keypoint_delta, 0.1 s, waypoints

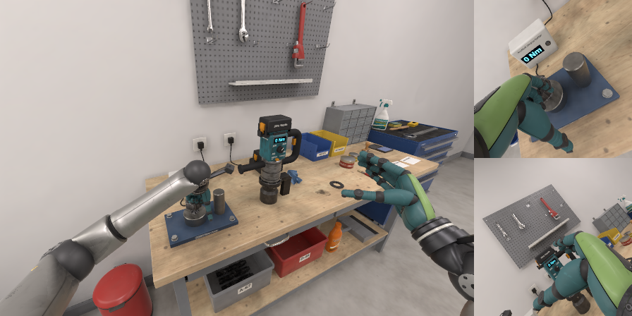R 262 209 357, -76 -4 64, 60 -40 69, 96, tips 15 -12 123, 21 106 124, 4 106 125, -13 107 122, -28 104 102. L -116 462 543, 12 99 -4, 43 -9 -90, 67, tips 15 12 123, 19 -96 126, 6 -43 74, -10 -40 66, -21 -39 60. Camera 584, 0 43 90, 100 0 0

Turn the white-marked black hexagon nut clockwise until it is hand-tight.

R501500499499499500499499500 L454501475498500505501499497t500500500i497502500m500500498l500499499
